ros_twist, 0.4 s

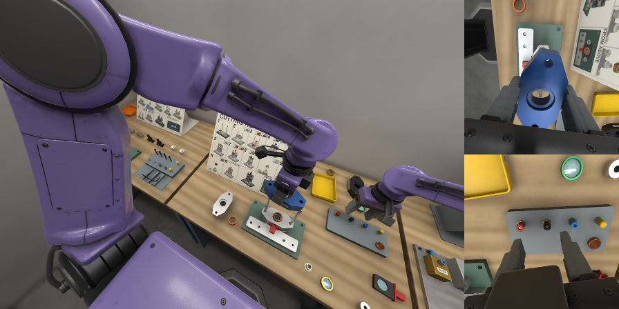R 542 -252 94, -1 1 -100, 14 -99 -1, 52. L 392 20 241, -1 1 -100, 99 -12 -1, 56. Base. Camera 120 38 651, 59 33 -73, 49 -87 0

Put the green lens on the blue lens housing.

right_twist: {linear: {x: 0.159, y: -0.092, z: -0.082}, angular: {x: 0.00, y: 0.00, z: 0.06}}
right_gripper: {position: 0.052}
left_twist: {linear: {x: 0.003, y: -0.009, z: -0.028}, angular: {x: 0.00, y: 0.00, z: 0.13}}
left_gripper: {position: 0.044}
cmd_vel: {linear: {x: 0.000, y: 0.000}, angular: {z: 0.000}}
